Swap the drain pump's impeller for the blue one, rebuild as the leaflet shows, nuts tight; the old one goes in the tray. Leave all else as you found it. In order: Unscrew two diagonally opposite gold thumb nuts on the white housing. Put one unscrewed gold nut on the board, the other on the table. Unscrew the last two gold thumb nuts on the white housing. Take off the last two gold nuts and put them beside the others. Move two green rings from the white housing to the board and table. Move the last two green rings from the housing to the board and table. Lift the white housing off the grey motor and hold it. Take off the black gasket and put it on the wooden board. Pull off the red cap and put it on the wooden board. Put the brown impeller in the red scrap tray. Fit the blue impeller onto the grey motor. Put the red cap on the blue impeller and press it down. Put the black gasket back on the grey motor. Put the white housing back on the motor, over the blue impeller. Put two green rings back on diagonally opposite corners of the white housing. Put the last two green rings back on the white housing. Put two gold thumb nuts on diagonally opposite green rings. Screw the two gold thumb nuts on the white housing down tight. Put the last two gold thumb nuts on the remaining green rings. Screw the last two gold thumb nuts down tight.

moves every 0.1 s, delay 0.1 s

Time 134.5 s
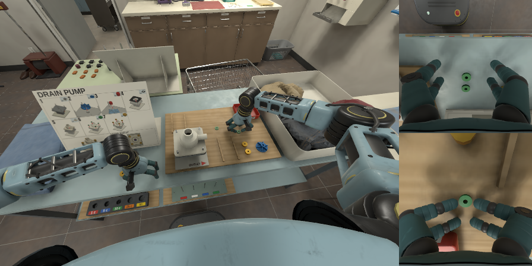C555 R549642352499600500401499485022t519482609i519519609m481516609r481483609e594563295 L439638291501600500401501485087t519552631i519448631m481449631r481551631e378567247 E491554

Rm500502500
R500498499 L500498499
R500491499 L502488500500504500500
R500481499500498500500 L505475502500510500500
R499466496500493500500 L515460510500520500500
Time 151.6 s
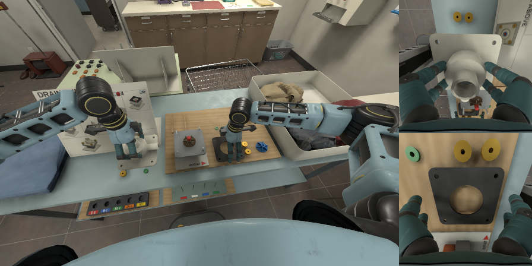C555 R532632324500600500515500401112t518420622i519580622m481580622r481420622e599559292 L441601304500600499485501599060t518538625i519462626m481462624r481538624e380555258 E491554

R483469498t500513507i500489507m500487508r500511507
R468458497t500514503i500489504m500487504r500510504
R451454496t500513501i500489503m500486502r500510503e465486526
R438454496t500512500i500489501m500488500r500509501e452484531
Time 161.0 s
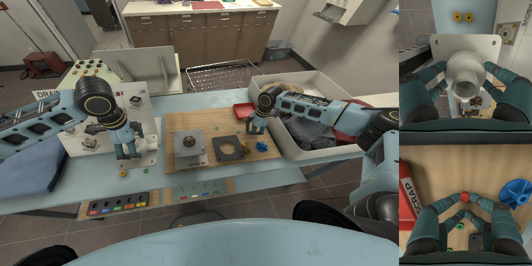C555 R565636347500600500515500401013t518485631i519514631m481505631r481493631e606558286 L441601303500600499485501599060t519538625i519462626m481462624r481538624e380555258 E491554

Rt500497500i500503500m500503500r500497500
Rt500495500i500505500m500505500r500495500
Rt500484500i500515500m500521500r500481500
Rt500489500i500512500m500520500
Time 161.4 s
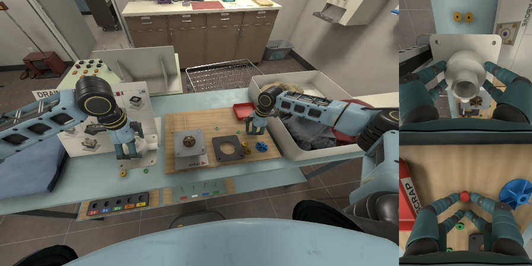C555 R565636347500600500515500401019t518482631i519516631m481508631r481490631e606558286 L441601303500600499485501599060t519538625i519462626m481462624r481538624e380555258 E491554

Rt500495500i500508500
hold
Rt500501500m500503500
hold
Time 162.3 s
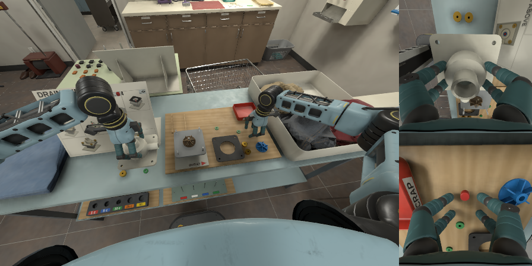C555 R565635347500600500515500401040t518472631i519528631m481528631r481472631e606558286 L441601303500600499485501599060t519538625i519462626m481462624r481538624e380555257 E491554

R481462493500506500500
R464459487500509500500
R448460482500511500500
R436464479499511500500e480492521
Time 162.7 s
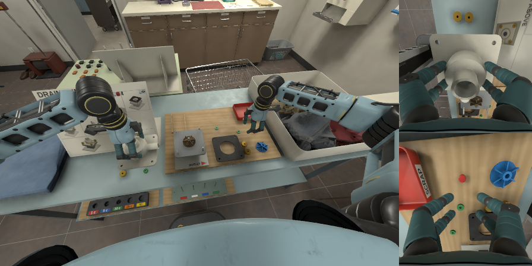C555 R557622345499600500508500400040t518472631i519528631m481528631r481472631e606555286 L441601303500600499485501599060t519538625i519462626m481462624r481538624e380555258 E491554

R431469477499512500500e473493526
R428475477499512500500e467494529
R426480476499512500500e460496531
R425482475500512500500e456497530
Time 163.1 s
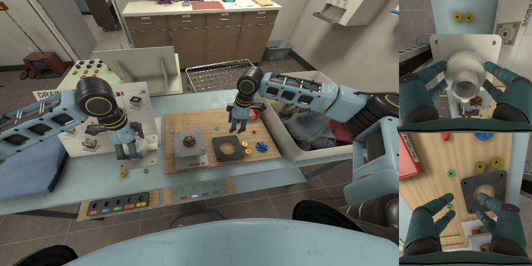C555 R534613337500600500493500400040t518472631i519528631m481528631r481472631e599553293 L441601303500600499485501599060t519538625i519462626m481462624r481538624e380555258 E491554

R425484474500512501500e452497528
R424488473500513501500e446499526
R425492473500513501500e441499523
R431497475500513501500e442501518
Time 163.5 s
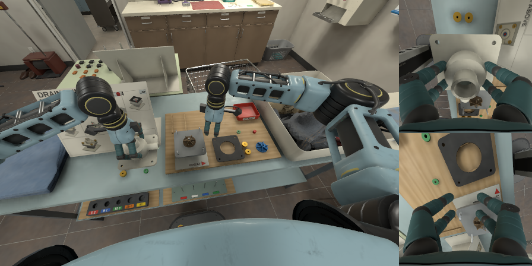C555 R508608329500600500478500402040t518472631i519528631m481528631r481472631e583551303 L441601303500600499485501599060t519538625i519462626m481462624r481538624e380555258 E491554

R441500479500511501500e449503512
R458506485500509501500e461503507
R474510491500506501500e476506503
R489509495500504501500
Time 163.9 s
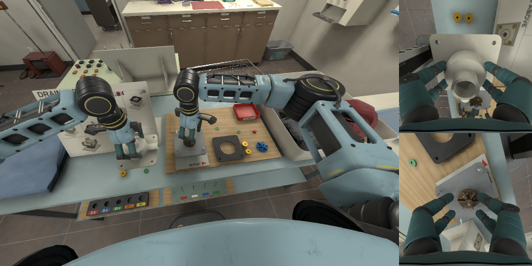C555 R489608322501600500466500406040t518472631i519528631m481528631r481472631e565551308 L441601303500600499485501599060t519538625i519462626m481462624r481538624e381555258 E491554

hold
hold
R501500499
hold
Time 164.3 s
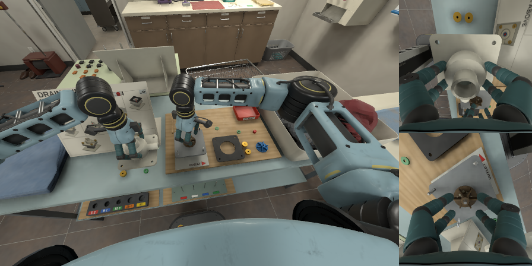C555 R487610321500600499464499407040t518472631i519528631m481528631r481472631e562553308 L441601303500600499485501599060t519538625i519462626m481462624r481538624e381555257 E491554

R501501499
R501507500500498501500
R501512500500497501500
R501515500
R502514500
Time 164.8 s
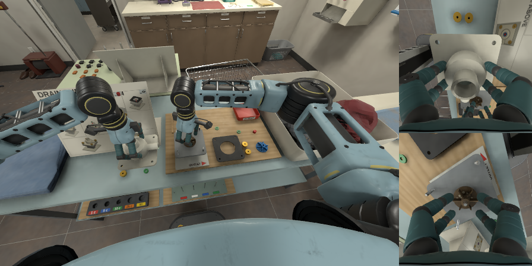C555 R487613322499600499466499406040t518472631i519528631m481528631r481472631e562554308 L441601303500600499485501599060t519538625i519462626m481462624r481538624e381555258 E491554

R502511500
R501508500
hold
R501502499
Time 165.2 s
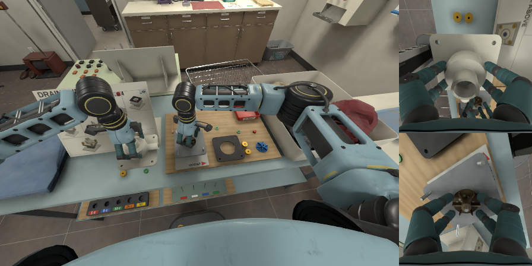C555 R487617322499600499466499406040t518472631i519528631m481528631r481472631e562556308 L441601303500600499485501599060t519538625i519462626m481462624r481538624e381555257 E491554

hold
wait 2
R501500498t500511500i500488500m500488500r500512500
R501500497t500512500
Rt500512500i500488500m500488500r500513500
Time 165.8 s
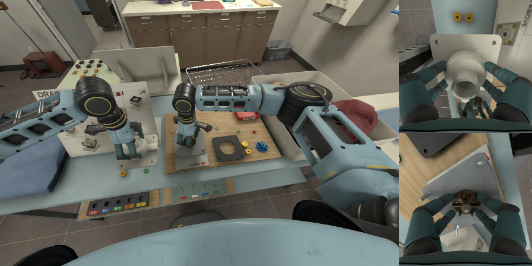C555 R487617322499600499466499406036t518474631i519526631m481526631r481474631e562556308 L441601303500600499485501599060t519538625i519462626m481462624r481538624e381555257 E491554

Rt500500499i500498499m500498499r500503499
R501500498t500506497i500489496m500489495r500512495
Rt500512494i500481491m500480491r500521490
R501498498t500516494i500477490m500477490r500526489
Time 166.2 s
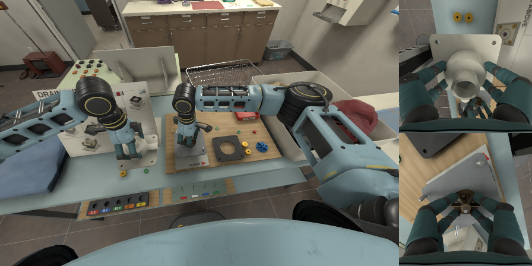C555 R487617322499600499466499406024t519479631i519520631m481520631r481478632e562556308 L441601303500600499485501599060t519538625i519462626m481462624r481538624e381555257 E491554

R502495498t500512495r500526488
R502491498r500525489
R502489497t500509497i500481492m500482492r500523491
R502486497t500511496i500479491m500480491r500525489
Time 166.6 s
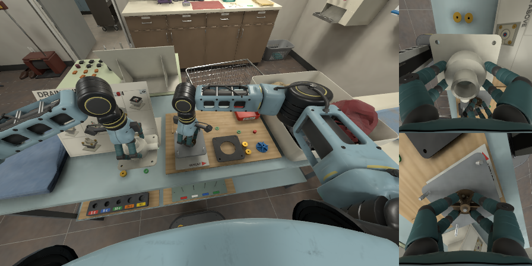C555 R487616321499600499466499406019t519483629i519518630m481517630r481479631e563556308 L441601303500600499485501599060t519538625i519462626m481462624r481538624e381555257 E491554

R502483498
R502481498
R502482498
R502487498
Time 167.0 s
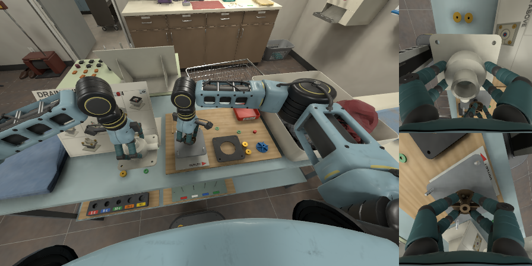C555 R487611321499600500466499406019t519483630i519518630m481517630r481479631e563554308 L441601303500600499485501599060t519538625i519462626m481462624r481538624e381555257 E491554

hold
hold
hold
hold
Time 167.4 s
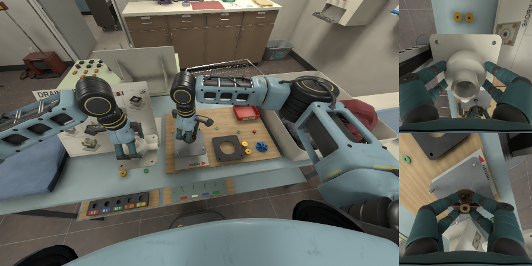C555 R487608321499600499466499406019t519483630i519518630m481517630r481479631e563553308 L441601303500600499485501599060t519538625i519462626m481462624r481538624e381555258 E491554

R504494501501501499500
R508489505502503499500
R518488512502506500500
R527490520502508500500e522491497
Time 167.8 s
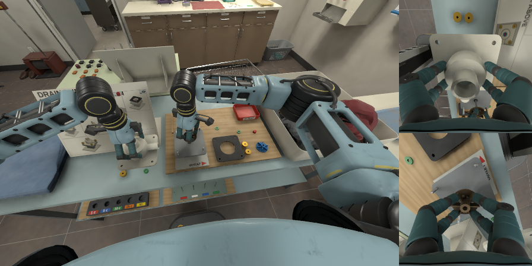C555 R488607322500600500465500406019t519483629i519518630m481517630r481479631e563552308 L441601303500600499485501599060t519538625i519462626m481462624r481538624e381555257 E491554

R538494529503510500500
R544496535504511500500
R549498537504511500500 Li499529493m499530489r499471490
R551499537504511500500
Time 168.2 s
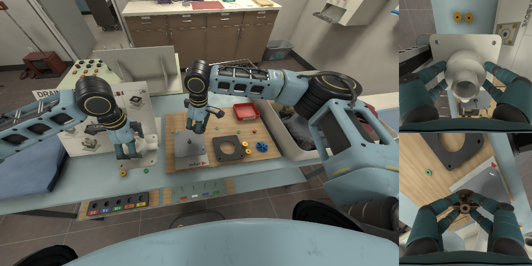C555 R499604331500600503455503411019t519483629i519518630m481517630r481479631e572549307 L441601303500600499485501599060t519538625i519462626m481462624r481538624e381555257 E491554

R551502537504511500500
R551504538504511500500
R551506538504511500500
R551506538504511500500
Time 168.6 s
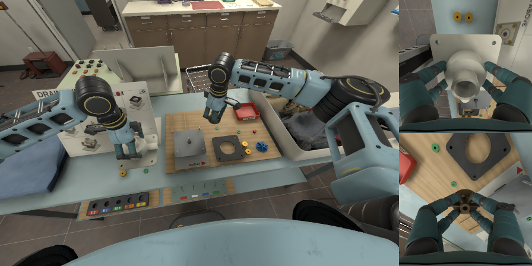C555 R516604344500600508444506418019t519483629i519518630m481517630r481479631e583550303 L441601303500600499485501599060t519538625i519462626m481462624r481538624e380555257 E491554

R551506538504510501500e516500492
R551507538504510501500e512500494
R550509537504510501500e510502494
R549511536504511501500e506504497
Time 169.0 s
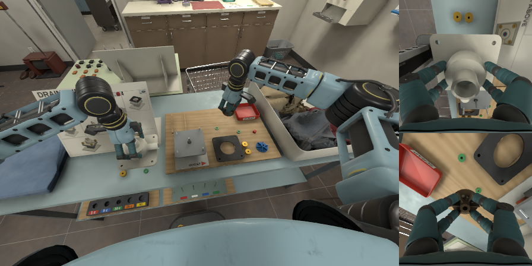C555 R534607358500599511434508425019t519483629i519518630m481517630r481479631e590551299 L441601303500600499485501599060t519538625i519462626m481462624r481538624e380555257 E491554

R548513536504511501500
R547515536505511501500
R545518535505511501500
R542521532505510501500
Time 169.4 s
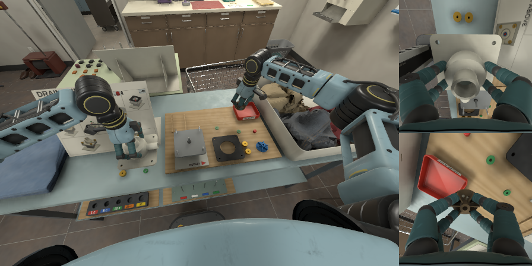C555 R550611371500599515425510435019t519483629i519518630m481517630r481479631e592552298 L441600303500600500485500599060t519538625i519462626m481462624r481538624e380554257 E491554

R535524525504509501500
R526524518504508501500
R514522510503506500500
R505517505
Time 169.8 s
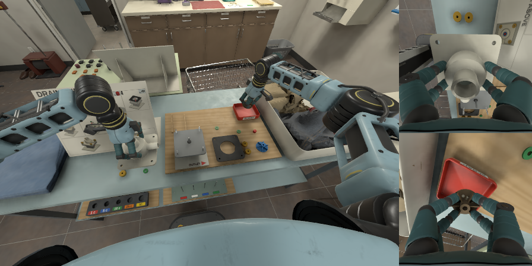C555 R563619381500598519418511444019t519483629i519518630m481517630r481479631e590556299 L441600303500600499485500599060t519538625i519462626m481462624r481538624e380554257 E491554

R500510501
Li499529492m499529489r499471489
hold
hold
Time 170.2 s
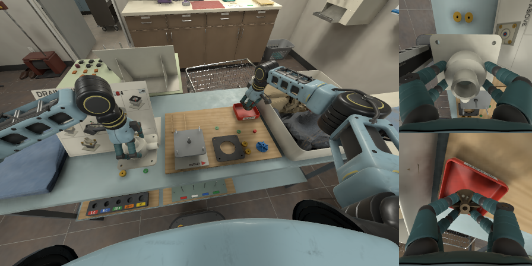C555 R565624383501598520416512447019t519483629i519518630m481517630r481479631e588558299 L441600303500600499485501599060t519538625i519462626m481462624r481538624e380554257 E491554

hold
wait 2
R498499498t500510497i499479491m499479491
Li499529492m499529489r499471490
Li499529492m499529489r499471490
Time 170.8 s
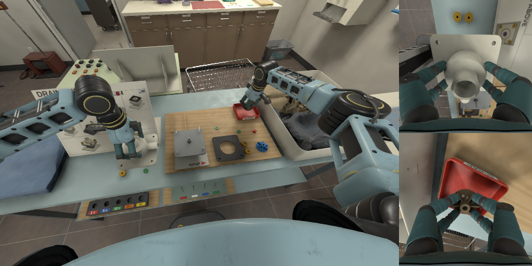C555 R565624383501598521416512447019t519483629i519518630m481517630r481479631e588558299 L441600303500600499485501599060t519538625i519462626m481462623r481538623e380554257 E491554

Li499529492m499529490r499471490
hold
Li499529492m499529490r499471490
Li499529492m499529490r499471490
R499503499 Li499529492m499529490r499471490
R499508499i499479490m499480490r499526488 Li499529492m499529490r499471490
R498514499500499500500 Li499529492m499529490r499471490
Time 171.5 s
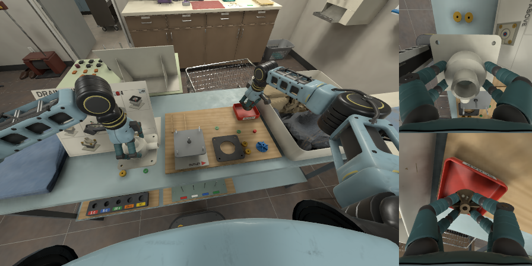C555 R564624382501598521416512447019t518483630i519518630m481517630r481479631e588558299 L441600303500600499485501599060t519538625i519462626m481462623r481538623e380554257 E491554

R499516500 Li499529492m499529490r499471490
R499515500i499479491m499480491r499526488 Li499529492m499529490r499471490
R499513500501499500500i499480491m499480491r499526488 Li499529492m499529490r499471490
R499510499 Li499529492m499529490r499471490
